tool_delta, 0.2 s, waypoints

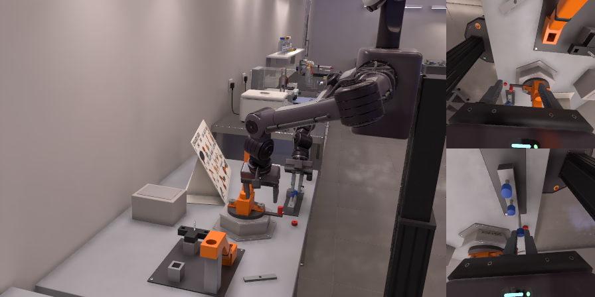R 314 627 1535, -15 82 -55, 96 -1 -28, 15. L 139 514 1194, 13 91 40, -96 1 28, 76. Base. Camera 1525, 1 29 96, 100 -4 0

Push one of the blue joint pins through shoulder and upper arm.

R498508498501500499485 L499491497499500500500 B470500500
